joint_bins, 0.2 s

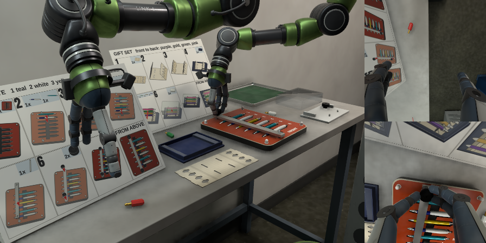R joints -48 18 66 35 -67 112, 394 206 58, 2 -4 -100, 29 -96 4, 16, tips 0 -17 145, 12 15 146, -12 17 146. L joints 80 38 56 -40 -95 -90, 120 828 187, 0 0 -100, -99 13 0, 126, tips 0 75 145, 12 -74 147, -12 -74 147. Torso joints 816. Base. Camera -395 1100 449, 69 -64 -34, -68 -73 -1

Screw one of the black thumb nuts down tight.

127 126 130 124 133 139 4 128 128 128 128 128 128 128 128 128 128 128 128 128 128 128 255 128 128 128 128 128 128 128 128 128 128 128 128 128
